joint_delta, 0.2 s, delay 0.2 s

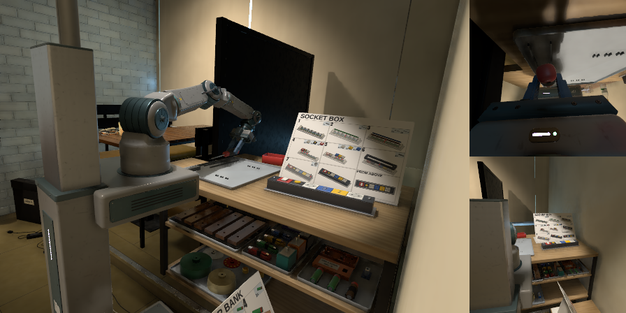R joints -22 74 -34 45 31 113 -6, 594 118 60, -71 -4 -70, 5 -100 0, 33. Torso joints 575. Base. Camera -367 -729 323, 74 64 -22, 66 -75 5

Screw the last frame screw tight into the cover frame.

R500525510479507496515467 B500500500
